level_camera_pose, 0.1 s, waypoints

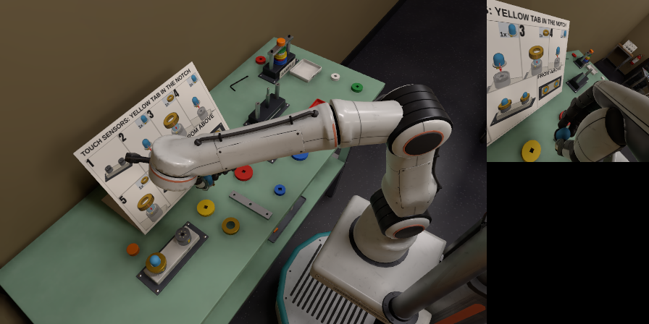R -106 741 492, 0 100 1, 33 -1 94, 15, tips 22 46 176, 33 83 178, 8 80 177, -15 61 80, -31 60 73. Camera 1749, -2 81 59, 100 2 0
R473685373500600501533499594015t500500500i500500500m500500500r500500500l500500500

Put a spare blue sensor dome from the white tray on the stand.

R462691356500600500541500591000t500507498i500497499m500497499l501500500
